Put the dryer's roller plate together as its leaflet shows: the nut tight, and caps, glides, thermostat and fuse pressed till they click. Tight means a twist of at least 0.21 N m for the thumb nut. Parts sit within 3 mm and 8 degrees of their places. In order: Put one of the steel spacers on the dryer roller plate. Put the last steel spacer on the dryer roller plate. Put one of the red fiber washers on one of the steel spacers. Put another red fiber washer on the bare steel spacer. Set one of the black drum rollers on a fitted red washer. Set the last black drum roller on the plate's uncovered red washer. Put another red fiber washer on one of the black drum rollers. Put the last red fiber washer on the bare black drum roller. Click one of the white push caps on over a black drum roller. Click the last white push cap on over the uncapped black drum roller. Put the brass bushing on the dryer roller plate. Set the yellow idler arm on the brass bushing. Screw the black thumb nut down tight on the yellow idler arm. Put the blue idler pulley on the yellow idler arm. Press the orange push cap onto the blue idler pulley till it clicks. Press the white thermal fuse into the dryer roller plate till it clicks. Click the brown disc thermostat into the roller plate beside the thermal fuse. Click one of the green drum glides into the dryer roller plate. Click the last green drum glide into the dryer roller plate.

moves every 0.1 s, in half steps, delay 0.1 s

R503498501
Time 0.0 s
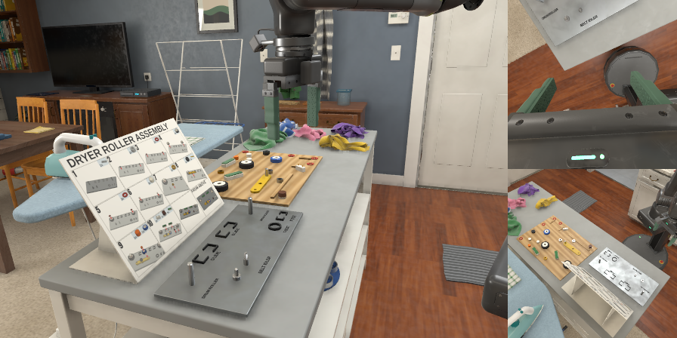C519 R517544421500600500566500575110e610478417

B504499503
B513496511
B525491523
B537488533
B547485541
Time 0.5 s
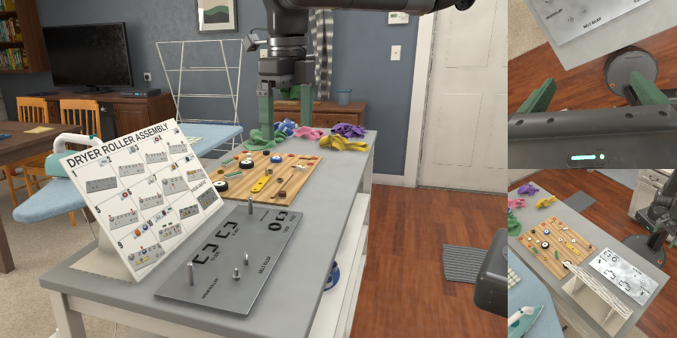C519 R513544420500600500562500578110e607478420

B554483547
B558483550
B559483551
B556483549
B550484545
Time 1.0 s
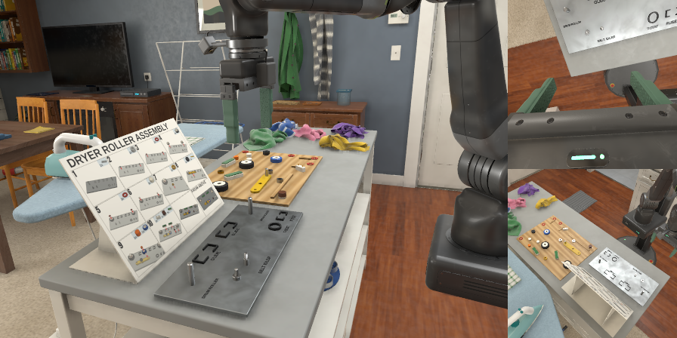C519 R496544418500600500547500588110e589478434

B543487538
B533490529
B521493518
B508497508
hold
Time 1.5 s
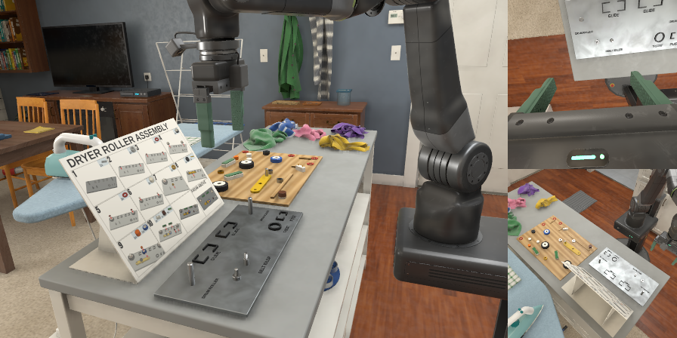C519 R486544416500600500537500593110e575478443

hold
hold
hold
hold
hold
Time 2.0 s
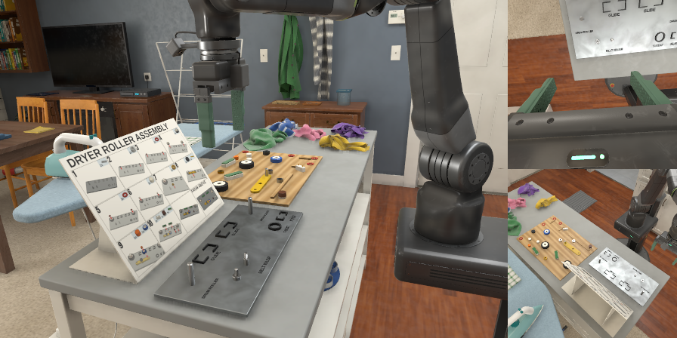C519 R486544415500600500537500593110e574478443

R507506528500500500460
R511516557500500500460
R514522585500500500460
R516528603500500500460
R517534615500500500460
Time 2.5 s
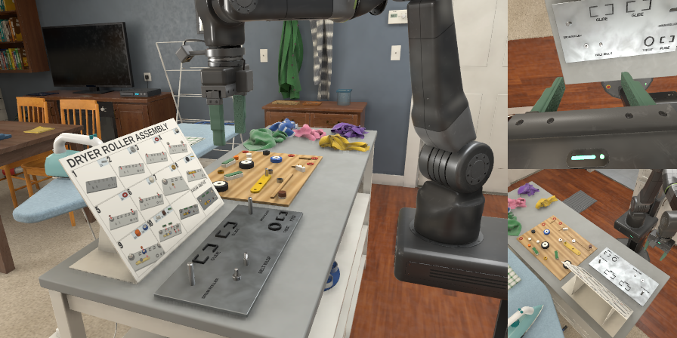C519 R488548429500600500537500593072e577476447

R519536619500500502464
R521536621
R522534625
R520536625
R519536623
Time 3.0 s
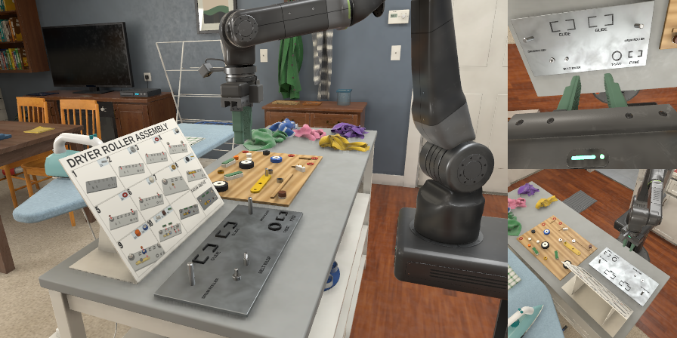C519 R493558463500600500537500593034e582473458

R519536623
R520536625
R520536625
R519536623
R519536623
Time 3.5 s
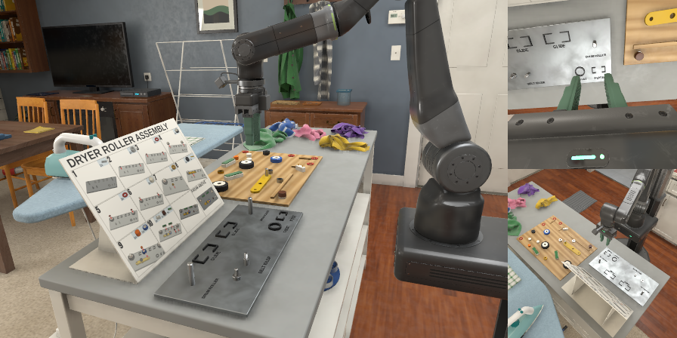C519 R498569497500600499537501593034e580474468

R517536623
R518536625
R518536625
R520536625
R520536625
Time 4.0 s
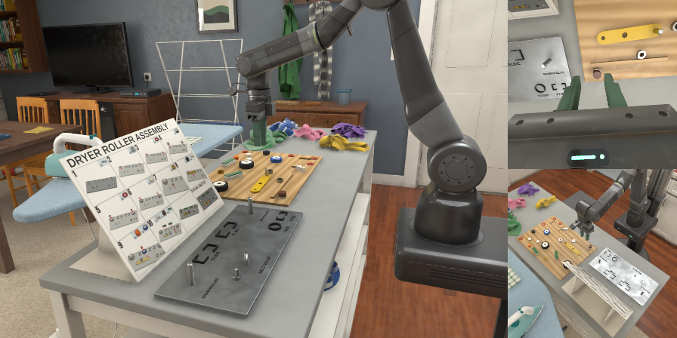C519 R503579531500600499537501593034e572479482

R519538623
R519538623
R519538623
R519540621
R516556605
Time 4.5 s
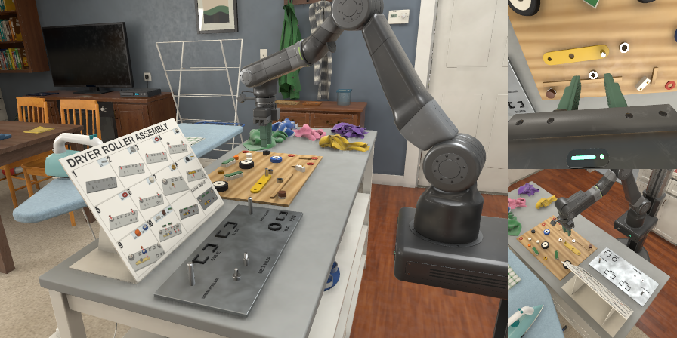C519 R509590565500600499537501593034e564488501

R514574583
R507578550
R502570520
R500540502
R500512498
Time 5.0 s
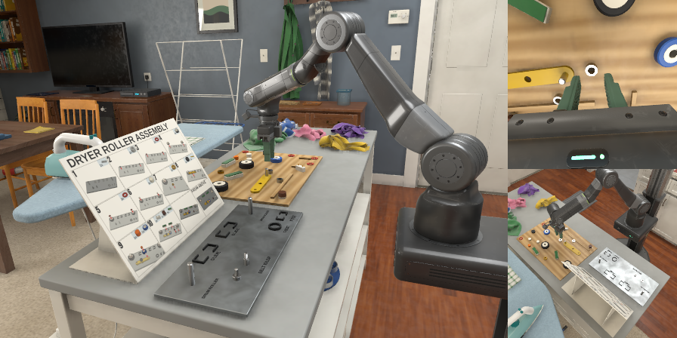C519 R511609581500600500537500593034e558501517

hold
hold
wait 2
R502496496
hold
hold
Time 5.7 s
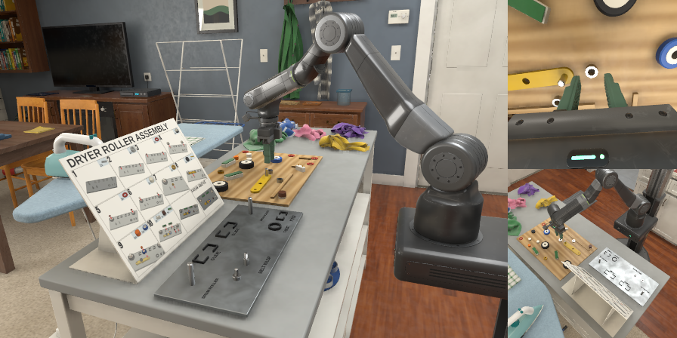C519 R511609581500600500537500593034e557502517

hold
R502516496
R501534494500500498500
R499538494
R500532496
R502526498
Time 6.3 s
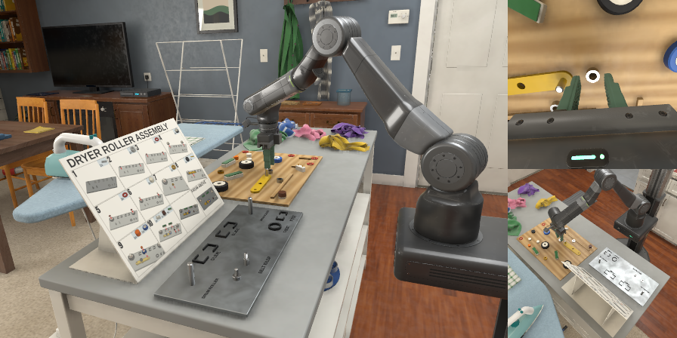C519 R511615580501600500537500593034e555504518

R502518498
R502508498
hold
hold
R500498498500500500466
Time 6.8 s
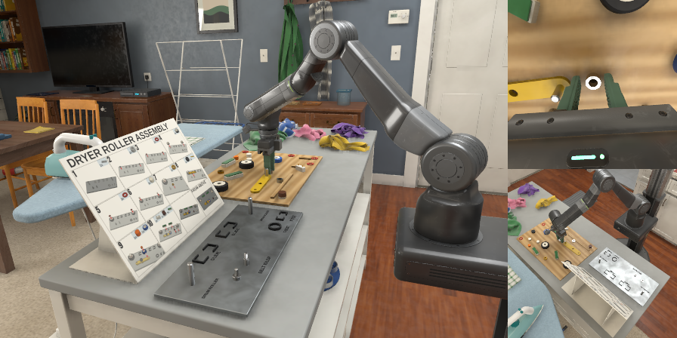C519 R511620580501600500537500593034e554506519

hold
hold
hold
hold
hold
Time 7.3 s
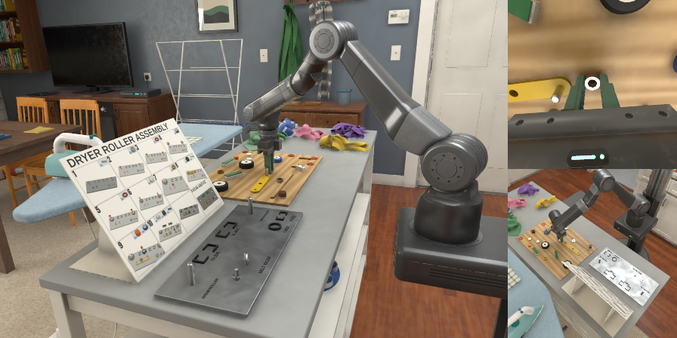C519 R511620580501600500537500593021e554506519

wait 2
R502470498
R502440496
R496416482
R490410461
R481432423
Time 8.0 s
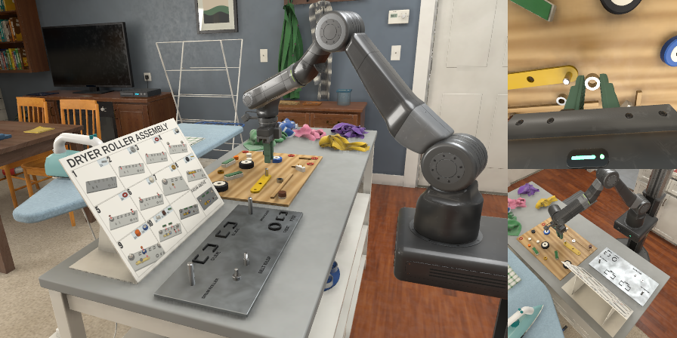C519 R510606578500600500537500593021e557501516

R474466394
R467488381
R467494381
R467496379
R467498379
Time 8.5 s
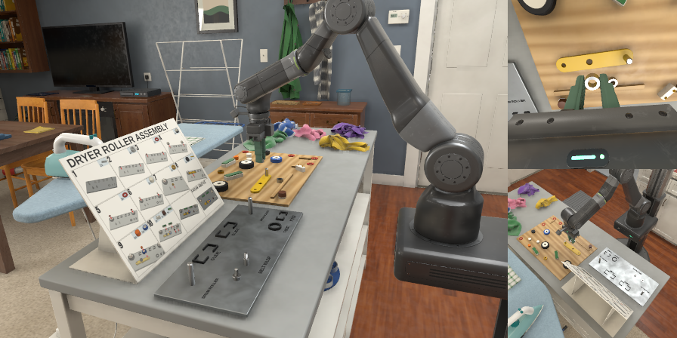C519 R502599548501600500537499593021e559490498

R465500379
R467500381
R469500380
R469498380
R467498379
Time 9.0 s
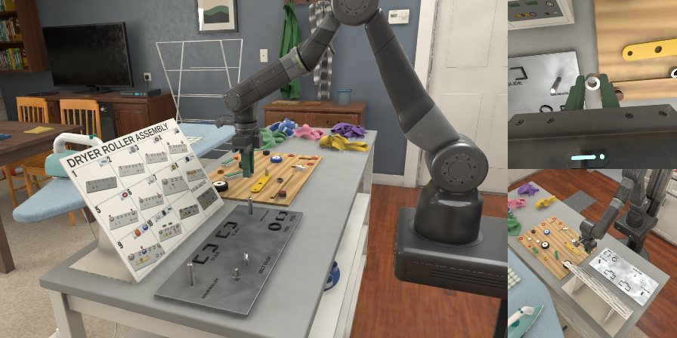C519 R492599515501600501537499593021e558486481

R467500379
R469500380
R471498382
R471498382
R469498384498500502500
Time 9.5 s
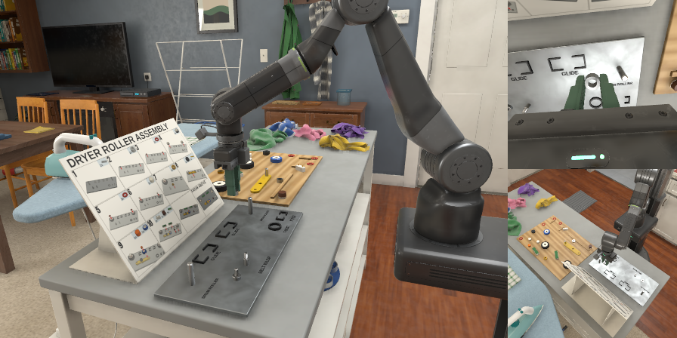C519 R483599482501600501537499593021e556486466

R467498385
R469498382
R469498380
R469498382
R467498383
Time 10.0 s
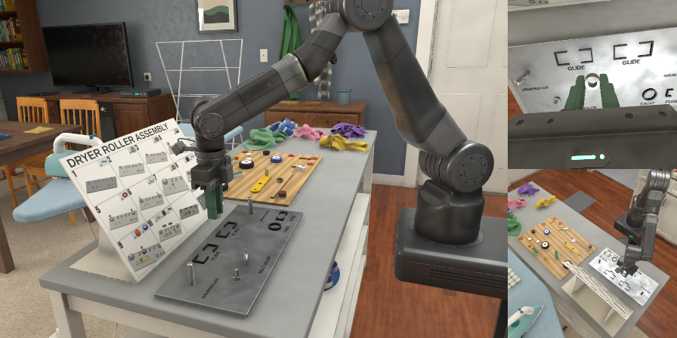C519 R474599449500600500537500593021e552489451

R467500385
R470502390
R475506404
R486520437
R493532470
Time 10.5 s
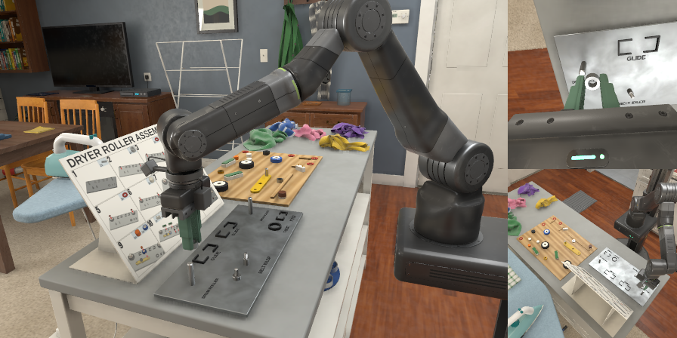C519 R465601419500600500537500593021e546498436

R499522492
R502506498
hold
hold
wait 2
R502498504
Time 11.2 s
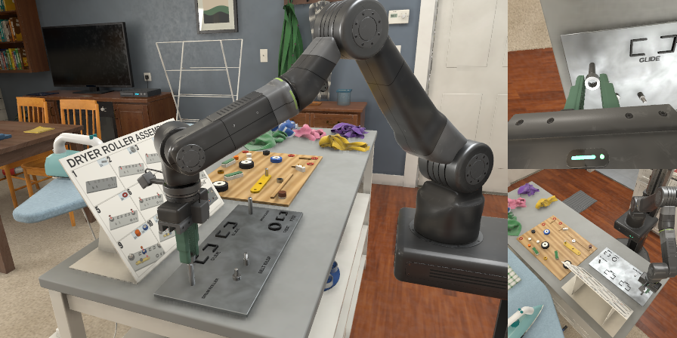C519 R465605417500600500537500593021e544501433

R505498506
hold
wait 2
R502500500
R500504498
R500506498
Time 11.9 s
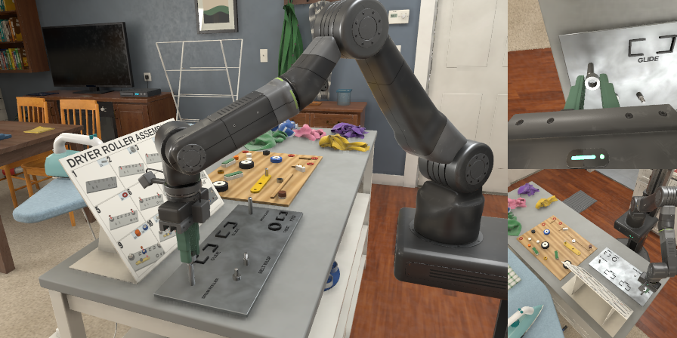C519 R465605417500600500537500593021e544501434

R500508498
R500508500
R502510500
R502508502
R502508502
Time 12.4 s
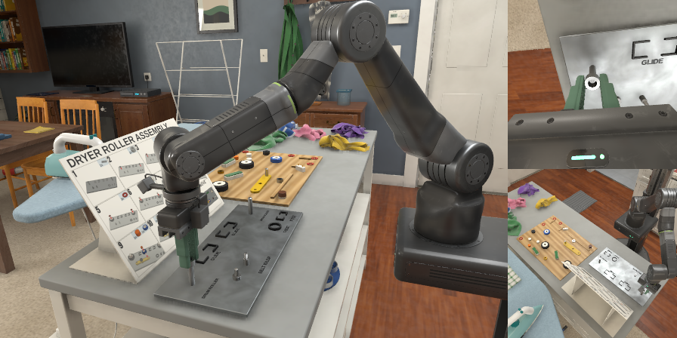C519 R464608417500600500537500593021e543502433

R502508502
R502510502
R502510502
R502508500
R504508500
